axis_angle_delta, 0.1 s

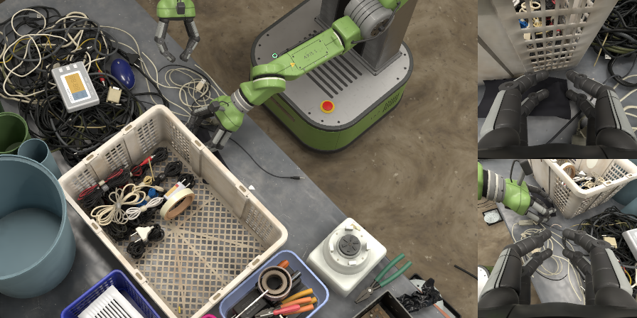R 576 -57 142, 49 60 -63, 84 -50 18, 16, tips 18 -16 146, 18 16 147, -18 16 147, -18 -17 147. L 662 107 27, 81 -18 -55, -22 -97 0, 26, tips 18 21 147, 18 -22 146, -18 -22 147, -18 23 146. Camera 1145 805 1795, -28 -30 -91, -75 66 1

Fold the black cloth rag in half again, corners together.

right position: 0.0 0.0 0.0; gripper: 1.6; thumb: 0.0 0.0 0.0; index: 0.0 0.0 0.0; middle: 0.0 0.0 0.0; ring: 0.0 0.0 0.0
left position: 0.0 0.4 -0.4; rotation: 0.11 0.99 0.01 0.3; gripper: 1.9; thumb: 0.0 -0.5 0.0; index: 0.0 0.5 0.0; middle: 0.0 0.5 0.0; ring: 0.0 -0.5 0.0
